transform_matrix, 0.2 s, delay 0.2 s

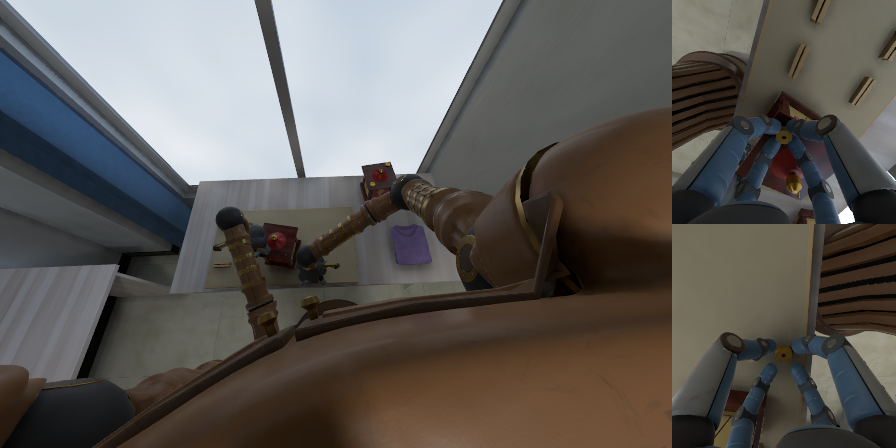R 364 -12 779, 0 0 -100, -44 90 0, 37, tips 0 -28 178, 29 0 179, -1 28 179, -28 1 179. L 507 173 943, 0 0 -100, 65 76 0, 20, tips 0 19 179, 19 0 179, 0 -21 178, -21 0 178. Camera 93 -23 1848, 41 -15 -90, -35 -94 0
right matrix: -0.899 -0.438 0.001 0.364 -0.438 0.899 0.000 -0.012 -0.001 0.000 -1.000 0.779; gripper: 0.037; thumb: 0.000 -0.028 0.178; index: 0.029 0.000 0.179; middle: -0.001 0.028 0.179; ring: -0.028 0.001 0.179
left matrix: -0.762 0.647 0.000 0.507 0.647 0.762 -0.003 0.173 -0.002 -0.002 -1.000 0.943; gripper: 0.020; thumb: 0.000 0.019 0.179; index: 0.019 0.000 0.179; middle: 0.000 -0.021 0.178; ring: -0.021 0.000 0.178

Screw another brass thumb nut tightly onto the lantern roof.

right matrix: -0.899 -0.438 0.001 0.364 -0.438 0.899 0.001 -0.012 -0.001 0.000 -1.000 0.779; ring: -0.029 0.001 0.179
left matrix: -0.463 0.886 0.000 0.507 0.886 0.463 -0.005 0.174 -0.005 -0.002 -1.000 0.942; gripper: 0.005; thumb: -0.001 0.008 0.173; index: 0.003 -0.003 0.171; middle: -0.002 -0.001 0.167; ring: -0.003 -0.001 0.168
